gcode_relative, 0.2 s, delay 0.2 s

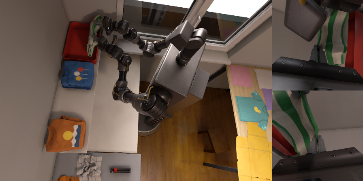R 668 -164 516, 96 16 -22, 21 10 97, 7. L 618 -52 514, 96 -23 -15, -17 -7 -98, 5. Base. Camera 172 513 1434, 2 -36 -93, -89 -42 14

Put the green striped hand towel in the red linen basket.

T1 G91 G1 X7.0 Y3.4 Z-16.9 A-1.5 B3.4 C0.6 S4.7
T2 G91 G1 X6.7 Y2.8 Z-16.5 A-1.9 B5.0 C0.7 S0.0
